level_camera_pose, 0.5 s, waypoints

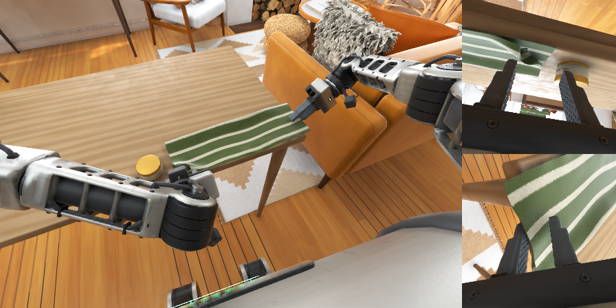R 204 453 461, -68 67 -29, -61 -75 -26, 24. L -109 402 217, -28 71 65, -92 0 -39, 50. Base. Head -17 54. Camera 459, 0 81 58, 100 0 0
R551613365432567471439425474024 L473601304472571565408500461050 B500500500 E500500

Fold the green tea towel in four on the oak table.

R552612366432568471438426473012 L473601304472571565408500460050 B501500500
